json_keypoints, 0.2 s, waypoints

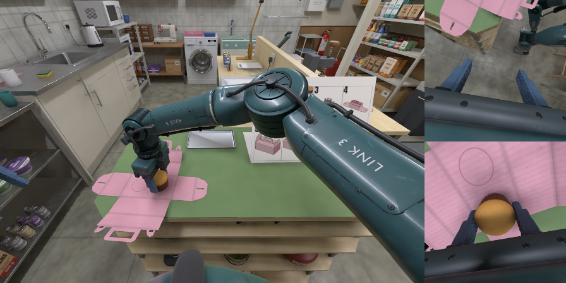R 466 120 911, 0 -1 -100, 94 -35 0, 58. L 360 398 1022, 4 -42 -91, -100 -7 -1, 76. Base. Head -6 39. Camera 114 -9 1344, 77 -8 -64, -11 -99 0
{"right": {"points": [466.2, 120.6, 1031.3, 429.3, 133.5, 911.4, 501.9, 106.3, 911.2]}, "left": {"points": [355.6, 448.8, 1131.2, 312.2, 394.8, 1022.0, 408.1, 401.9, 1022.8]}, "base": [0.0, 0.0, 0.000], "head": [-0.108, 0.688]}

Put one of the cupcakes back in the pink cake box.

{"right": {"points": [465.9, 121.2, 1028.6, 420.3, 137.7, 908.7, 510.7, 103.8, 908.5]}, "left": {"points": [355.4, 448.8, 1131.1, 312.0, 394.8, 1021.9, 407.9, 401.9, 1022.7]}, "base": [-0.2, 0.2, 0.000]}
